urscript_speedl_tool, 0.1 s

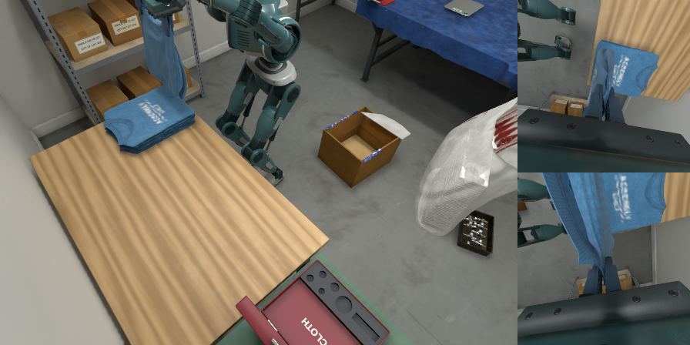R -459 640 1290, 0 100 -6, -76 -4 -65, 7. L -327 639 1130, -7 100 1, -76 -4 -65, 6. Base. Camera 1871, 0 80 60, 100 0 0

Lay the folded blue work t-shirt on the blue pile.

speedl(in_tool([0.000, -0.036, 0.037, 0.00, 0.01, -0.09]), a=5) # right
rq_move(240) # right
speedl(in_tool([0.011, -0.029, 0.036, -0.01, 0.00, -0.09]), a=5) # left
rq_move(241) # left
set_base([0.000, 0.000, 0.00])
